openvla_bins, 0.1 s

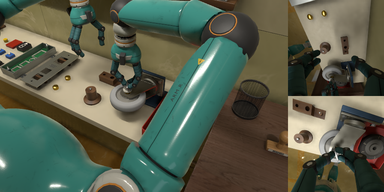R -55 -46 754, -2 71 70, 98 15 -12, 2, tips 0 -10 145, 12 6 146, -12 12 147. L -191 -177 830, 9 79 61, 69 -49 54, 79, tips 0 49 145, 12 -48 147, -12 -48 147. Base. Camera 624, 1 -73 -69

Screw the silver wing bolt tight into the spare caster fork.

128 123 123 128 123 124 9 128 126 128 128 130 128 128 130 128 128 128 128 128 128 128 161 128 128 128 128 128 128 128 128 128 128 128 128
